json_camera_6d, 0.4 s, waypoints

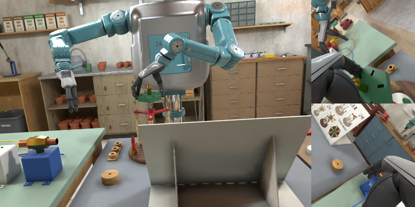R -314 7 993, 8 97 24, 32 21 -93, 96, tips 15 -12 123, 21 106 124, 4 106 125. L -23 -35 1034, 7 96 29, 100 -6 -3, 88, tips 16 4 125, 21 -101 126, 4 -99 126. Base. Camera 469, -8 -97 -25
{"right": {"position": [-0.314, 0.007, 0.993], "rotation": [0.944, -0.155, 0.290, 0.318, 0.206, -0.925], "gripper": 0.096, "thumb": [0.015, -0.012, 0.123], "index": [0.021, 0.106, 0.124], "middle": [0.004, 0.106, 0.125]}, "left": {"position": [-0.023, -0.035, 1.034], "rotation": [0.016, -0.289, 0.957, 0.998, -0.058, -0.034], "gripper": 0.088, "thumb": [0.016, 0.004, 0.125], "index": [0.021, -0.101, 0.126], "middle": [0.004, -0.099, 0.126]}, "base": [0.000, 0.000, 0.000]}

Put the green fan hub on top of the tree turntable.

{"right": {"position": [-0.314, 0.007, 0.993], "rotation": [0.944, -0.155, 0.290, 0.318, 0.206, -0.925], "gripper": 0.096, "thumb": [0.015, -0.012, 0.123], "index": [0.021, 0.106, 0.125], "middle": [0.004, 0.106, 0.125]}, "left": {"position": [-0.022, -0.015, 1.039], "rotation": [0.016, -0.287, 0.958, 0.998, -0.057, -0.034], "gripper": 0.073, "thumb": [0.016, -0.015, 0.127], "index": [0.020, -0.092, 0.128], "middle": [0.004, -0.093, 0.126]}, "base": [0.000, 0.000, 0.000]}
